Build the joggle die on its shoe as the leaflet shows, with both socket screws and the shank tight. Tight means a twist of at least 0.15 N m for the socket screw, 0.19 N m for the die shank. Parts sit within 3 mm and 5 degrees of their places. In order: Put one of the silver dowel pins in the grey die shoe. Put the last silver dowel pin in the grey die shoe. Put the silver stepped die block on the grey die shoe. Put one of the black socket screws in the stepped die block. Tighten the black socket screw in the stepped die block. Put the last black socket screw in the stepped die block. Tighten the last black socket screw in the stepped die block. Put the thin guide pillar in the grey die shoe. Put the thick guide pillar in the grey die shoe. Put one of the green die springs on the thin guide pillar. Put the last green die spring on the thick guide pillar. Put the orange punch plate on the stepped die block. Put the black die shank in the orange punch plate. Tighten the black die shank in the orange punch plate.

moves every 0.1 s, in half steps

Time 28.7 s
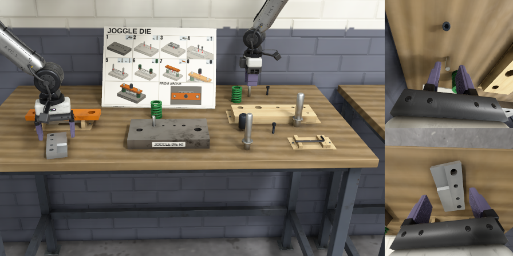C526 R399647536500600500403500475080e348537530 L557644646500600500507500400033e586524626

L497528502
L500526500
L497520500
L496510501
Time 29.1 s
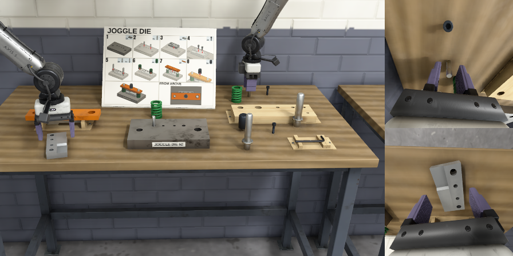C526 R399647536500600500403499475080e348537530 L557649646500600500507500400033e582528626

L498504501
hold
L500500500500500500466
L500500500
hold
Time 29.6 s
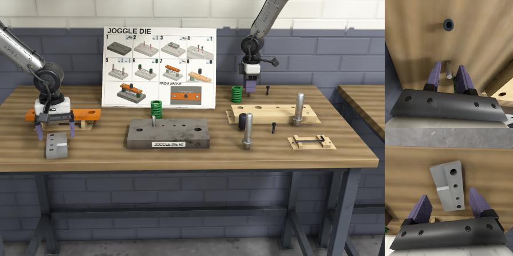C526 R399647536500600500403500475080e348537530 L556650646500600500506500400033e582528626

hold
hold
hold
hold
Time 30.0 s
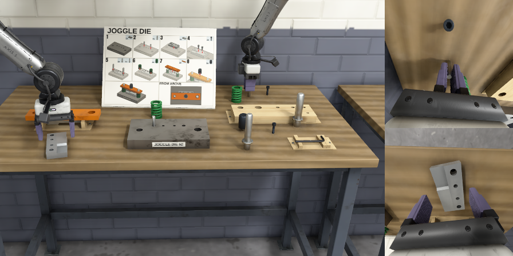C526 R399647536500600500403500475080e348537530 L557650646500600500507500400011e582528626

hold
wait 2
L500472500
L496442495
L484420479
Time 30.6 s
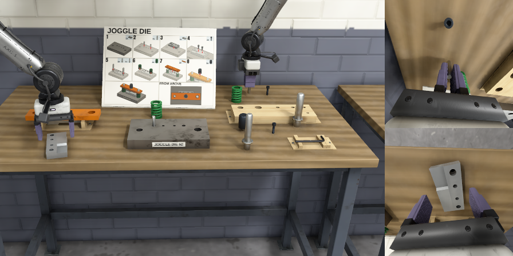C526 R399647536500600500403500475080e348537530 L556644646500600501507501400010e586524627

L468418457
L453434437
L446458428
L439480418
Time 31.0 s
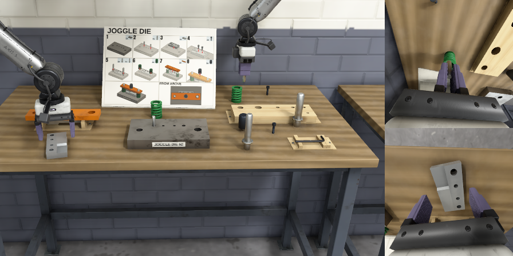C526 R399647536500600500403500475080e348537530 L548630634500600501507501400010e593517624

L437494412
L435500409e485542484
L432504409e480548483
L432504409e471552484
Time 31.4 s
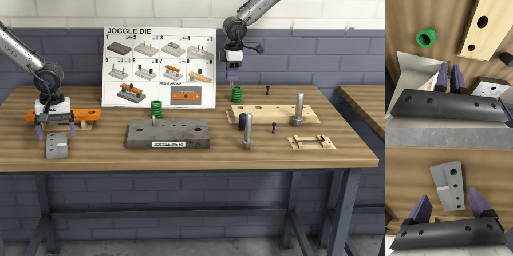C526 R399647536500600500403500475080e348537530 L534629615500600500506500400010e591525621

L429504411e465554486
L431500411e461554484
L431496411e460556483
L433496413e454558479
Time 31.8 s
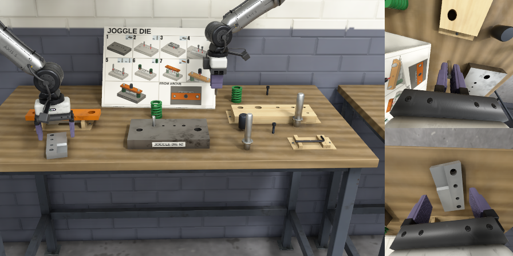C526 R399647536500600500403499475080e348537530 L519629596500600500506500400010e583536618

L430500413
L431500411
L433500410
L435504413
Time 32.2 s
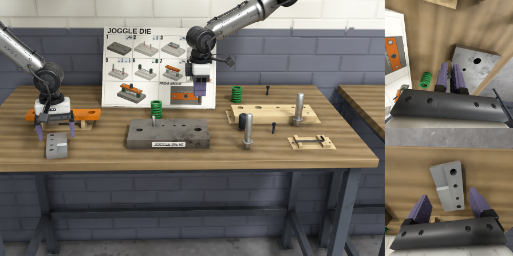C526 R399647536500600500403499475080e348537530 L504629577500600500506500400010e571549611

L437512419
L448526434
L461540451
L480542473498500501500
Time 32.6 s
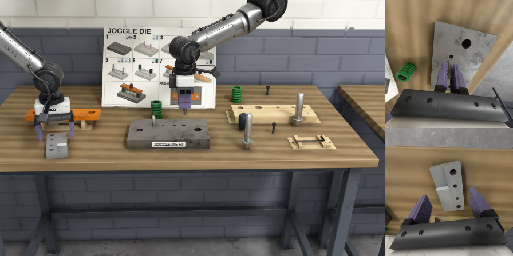C526 R399647536500600500403499475080e348537530 L493635563500600500506500400010e558559603

L493534490
L500518500
hold
hold
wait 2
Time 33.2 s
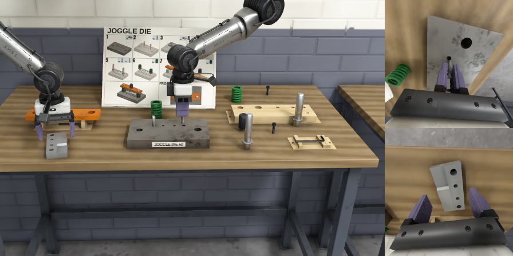C526 R399647536500600500403500475080e348537530 L492639562500600500506500400010e556561601

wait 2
L503502500
L506504501
L507508502
L507508502
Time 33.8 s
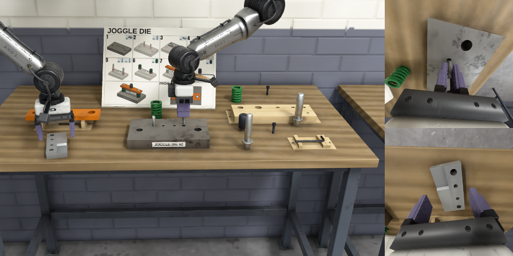C526 R399647536500600500403500475080e348537530 L493640562500600500506500400010e557560601

L504508502
L503508500
L502510499
L500510500
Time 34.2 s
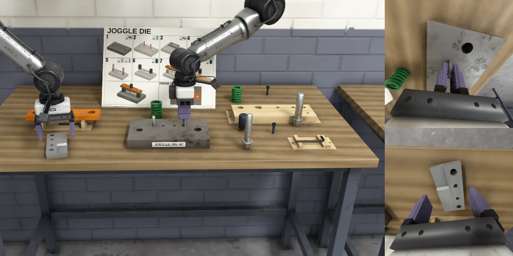C526 R399647536500600500403500475080e348537530 L494642562500600500507500400010e557561601

L500512500
L500514500
L500500500
hold
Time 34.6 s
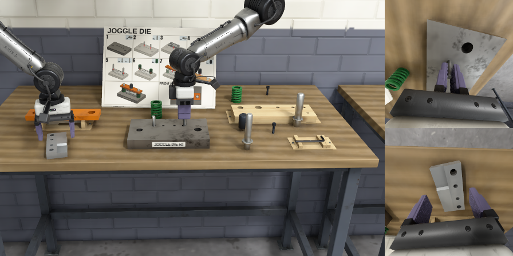C526 R399647536500600500403499475080e348537530 L494642562500600500507500400010e557561601

L500500500
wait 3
L502500499
L504502499
L504504499
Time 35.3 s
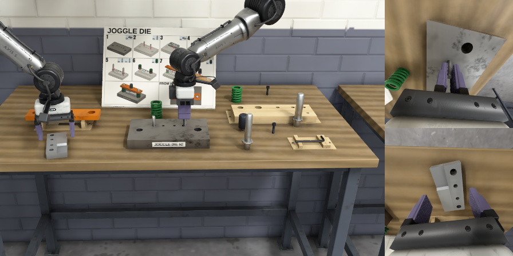C526 R399647536500600500403499475080e348537530 L494642562499600500506500400010e557560601

L504504502
L502504503
L500504503
hold
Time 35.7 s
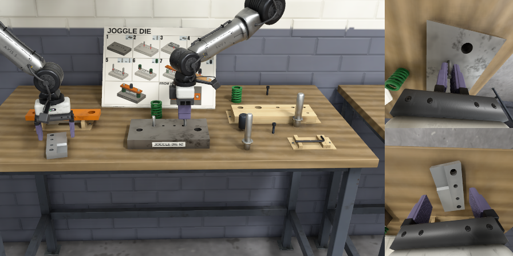C526 R399647536500600500403500475080e348537530 L494642562500600499506499400010e557560601

L498504504
L497504502
hold
L497504500
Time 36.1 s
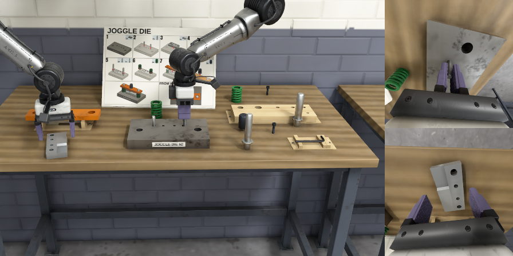C526 R399647536500600500403500475080e348537530 L494642562500600500506500400010e557561601

L499506498
hold
L499506496
L502506496
L503508498
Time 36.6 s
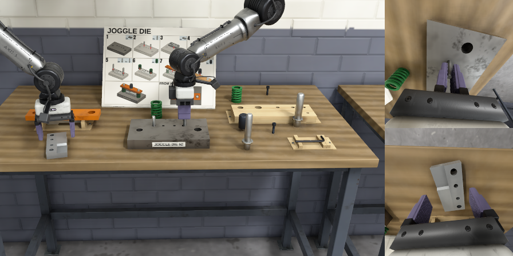C526 R399647536500600500403500475080e348537530 L494642562500600500506500400010e557561601

hold
L504508499
hold
L503508500
L502510499
L500512500
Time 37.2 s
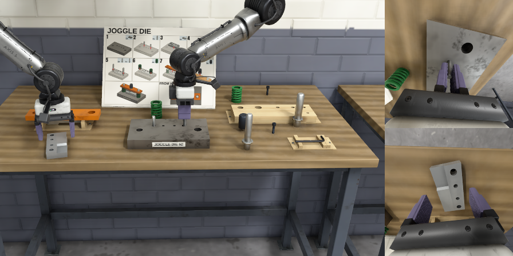C526 R399647536500600500403500475080e348537530 L494642562499600500507500400010e557561601

L500516500
L500518500
L500500500
L503498500
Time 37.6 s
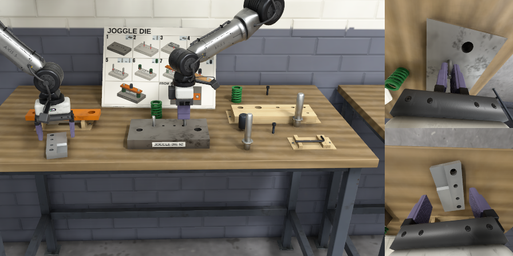C526 R399647536500600500403499475080e348537530 L493642562500600500507500400011e557561601

hold
hold
L500500500
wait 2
L500502500
L500504500
L500506500
hold
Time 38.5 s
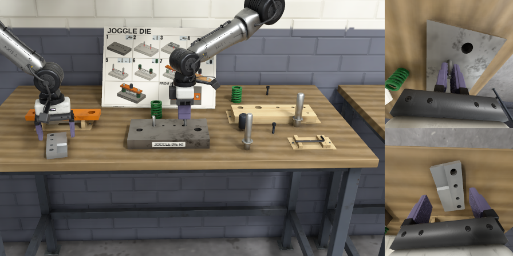C526 R399647536500600500403500475080e348537530 L494642562500600500506500400011e557561601

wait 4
L501504502
hold
L503506500
hold
L503504498
L500506497
hold
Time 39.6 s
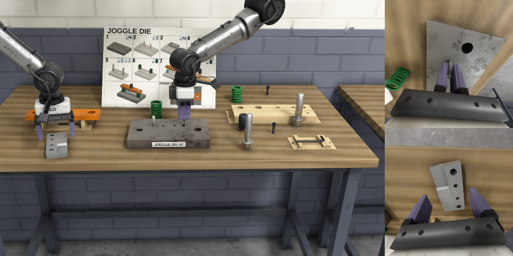C526 R399647536500600500403500475080e348537530 L494642562499600500506500400011e557561601

hold
L499504498
L497504500
hold
L498506501500500500500
L498504504
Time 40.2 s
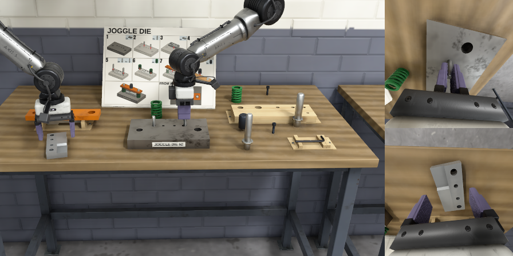C526 R399647536500600500403500475080e348537530 L494642562500600500506500400011e556561601

L499504506
L501506504
L504506505
L506504505
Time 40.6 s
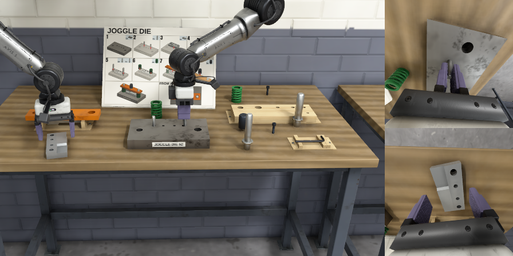C526 R399647536500600500403500475080e348537530 L493642562500600499507499400011e556561601

hold
L507506502
L507506502
L508506501
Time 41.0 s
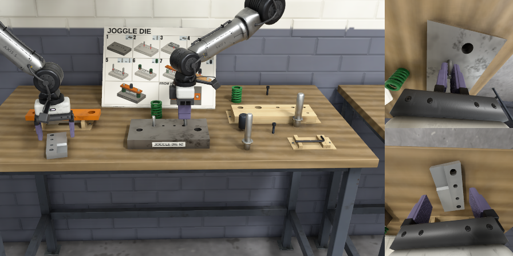C526 R399647536500600500403499475080e348537530 L494642563499600500507500400011e557560601

L507506500
L506506495
hold
L502506493
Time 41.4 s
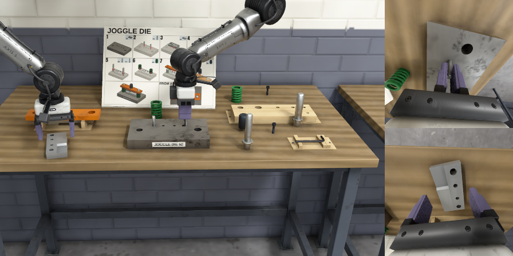C526 R399647536500600500403499475080e348537530 L494642562499600500506500400011e557560601

L500506493
L498504491
hold
L496506495
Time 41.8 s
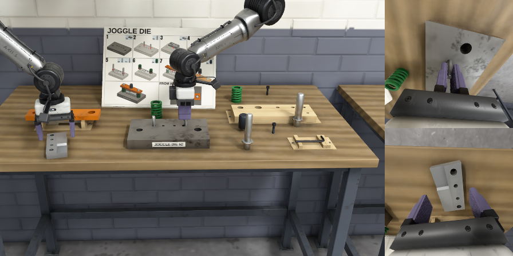C526 R399647536500600500403500475080e348537530 L494642562500600501507501400011e557561600

L493506498
L493504498
L492504499
L493504500
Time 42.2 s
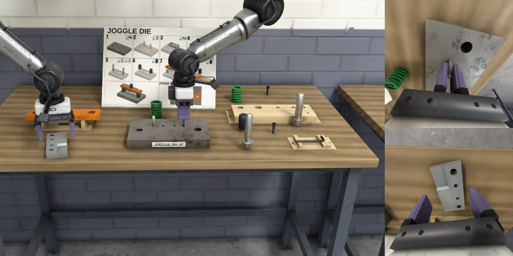C526 R399647536500600500403500475080e348537530 L493642562501600500507500400011e556561600

L497504502
L498504504
L499504506
L502504509
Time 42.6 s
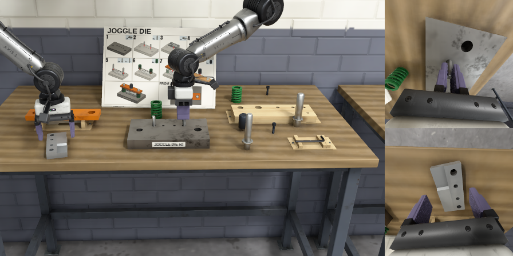C526 R399647536500600500403500475080e348537530 L493642562500600499507499400011e556561601

L503506510
L504506509
hold
L507504510
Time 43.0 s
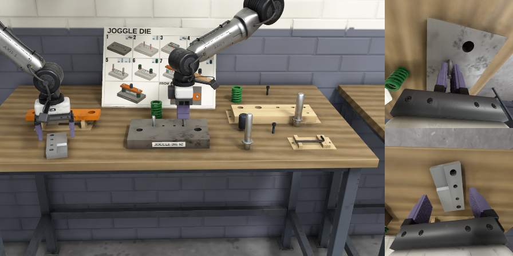C526 R399647536500600500403499475080e348537530 L493642563499600499507499400011e556560601

L510506510
L511506512
hold
L508506511
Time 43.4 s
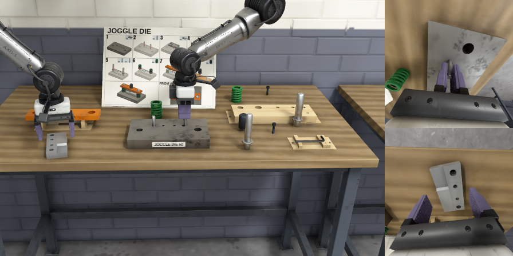C526 R399647536500600500403499475080e348537530 L494642563499600499507499400011e557560602

L506506505
L506506501
L506506498
L505506494
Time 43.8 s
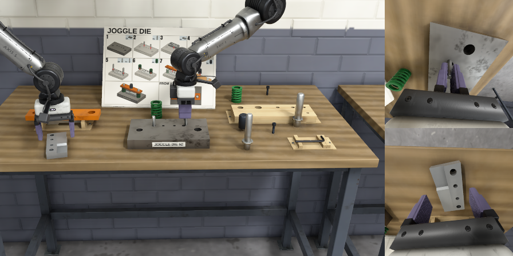C526 R399647536500600500403499475080e348537530 L494642564499600500507500400011e558560602

L507506492
L507506490
L504504489
L503504490
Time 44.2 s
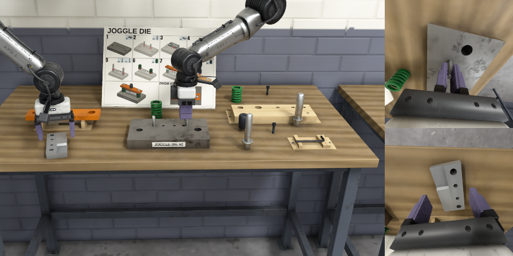C526 R399647536500600500403500475080e348537530 L495642562500600500506500400011e558560601

L500506493
L496506495
L496504495
L495504494
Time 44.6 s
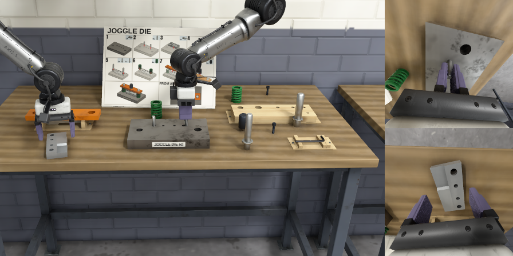C526 R399647536500600500403500475080e348537530 L495642562500600500507500400011e557561601

L496504495
L495506496
L494504495
L493504498
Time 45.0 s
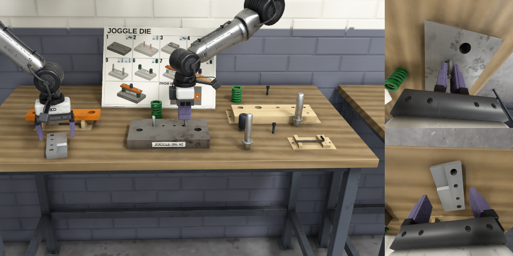C526 R399647536500600500403500475080e348537530 L494642561500600500507500400011e556561600

hold
hold
L497506502
L495506504
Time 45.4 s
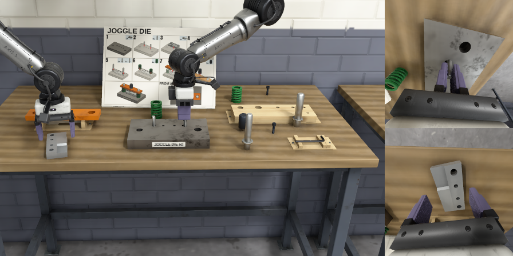C526 R399647536500600500403500475080e348537530 L493642561500600500507500400011e556561600

L495504504
L494504505
L495504506
hold
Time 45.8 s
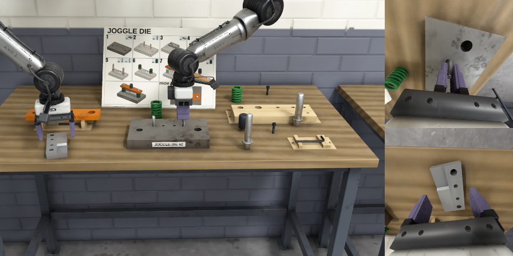C526 R399647536500600500403500475080e348537530 L493642562500600500507500400011e556561601

L499506506
L498504504
L500502500
L500502500
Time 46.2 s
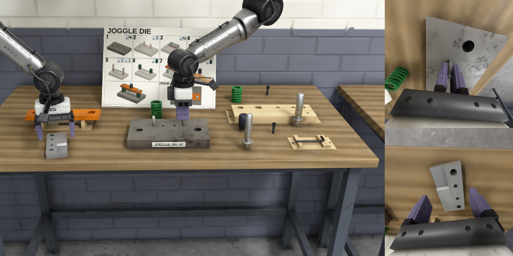C526 R399647536500600500403500475080e348537530 L492643562500600500506500400011e555561601

L500504500
L500506500
L500508500
L500510500
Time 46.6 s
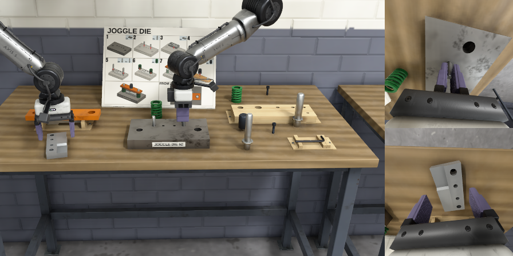C526 R399647536500600500403499475080e348537530 L492644562500600500506500400011e555561600

L500510500
L500510500
L500510500
L500510500
hold
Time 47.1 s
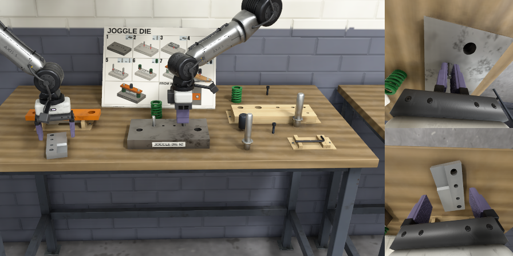C526 R399647536500600500403500475080e348537530 L492645562500600500507500400011e554562600

L500512500
hold
L501510502
L501508502
hold
L500500500
hold
R500500500
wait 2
L500500500500500500514
L500500500500500500513
hold
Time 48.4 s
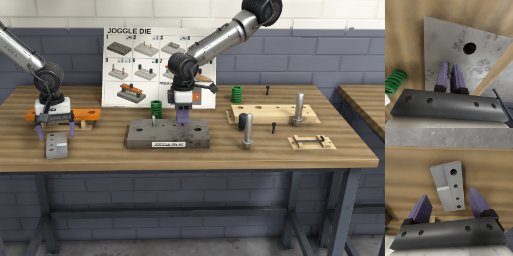C526 R399647536500600500403500475080e348537530 L492645562500600500506500400011e555562600

hold
hold
hold
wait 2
R497512502500498500500 L504478499500496500500
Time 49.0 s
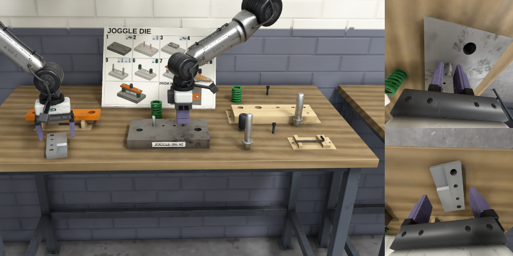C526 R399647536500600500403500475080e348537530 L492645562500600500506500400024e555562600

R492526503 L516456501500486500508
R494534505500498500500 L551460505500462500500
R497534502 L586480505500438500500
R500530500 L608494507500426500500
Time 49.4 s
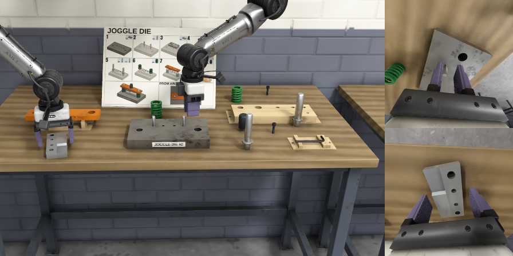C526 R397653537500600500403499474080e351540531 L502638563500600500532500405030e561556607

R499524498500500500460 L609498509500424500500
R497514500500500500460 L609500509499424498500
R500504500500500500460 L608500507499424498500
L608500507500424500500
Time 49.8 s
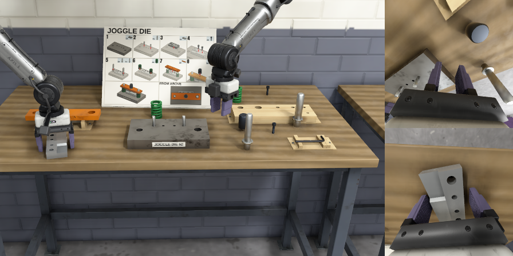C526 R397656537500600500403500474080e353542531 L526638564500600500578500438032e570546616

L606500506500424500500
R498500501500500500460 L609500506499424498500
R498500501500500500460 L609500506500424500500
R497500500500500500490 L606502506500426500500
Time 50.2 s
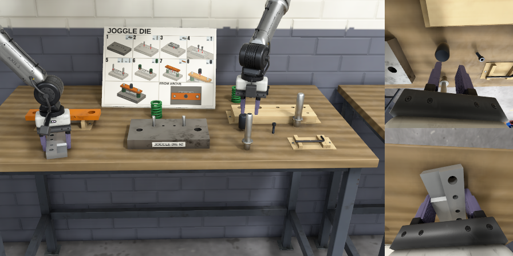C526 R398656537500600500403500474058e353542531 L549638565500600500600500490032e576538621

R497500500500500500490 L597506503500430500500
R497500500500500500490 L572514503500446500500
L546518501499466498500
L520512500499484498500
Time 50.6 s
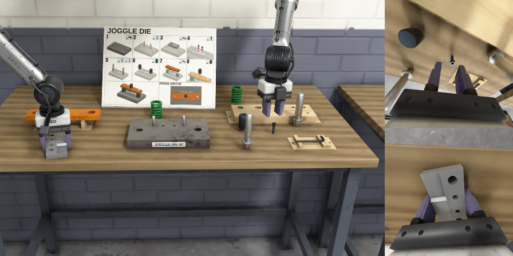C526 R398656537500600500403500474058e353542531 L565640566500600499595500530032e577536623

L504504499
L500500500502500499500
hold
L499500498500500500500
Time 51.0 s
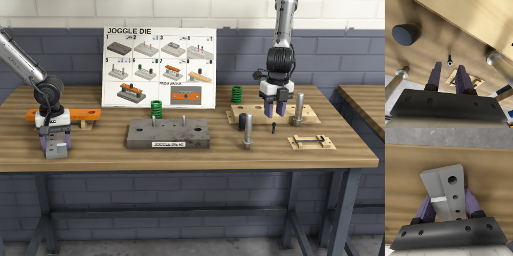C526 R398656537500600500403500474058e353542531 L566641566501600500595500532032e576537623

hold
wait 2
R504476502500502500500
R514454505500508500500
R541440512500524500500
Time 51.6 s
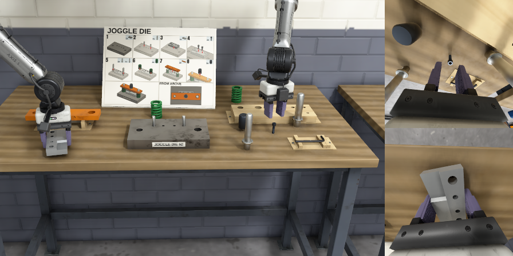C526 R399652537500600500403500476058e351540532 L566641566501600500595500532032e576537623

R568436517500542500500e502498529
R594444525500554500500
R600458527500560500500
R604472529500562500500
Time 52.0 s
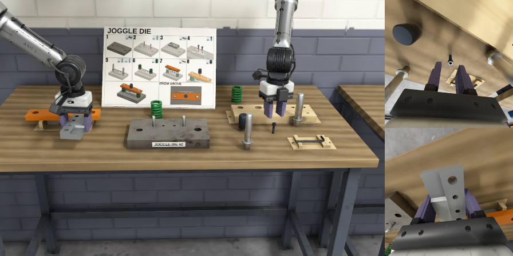C526 R416642542499600500401499513058e354542542 L566641566501600500595500532032e576537623

R605478527499564498500e566538578
R606480526499564498500e575536577
R606480526500562500500
R608478527502562499500
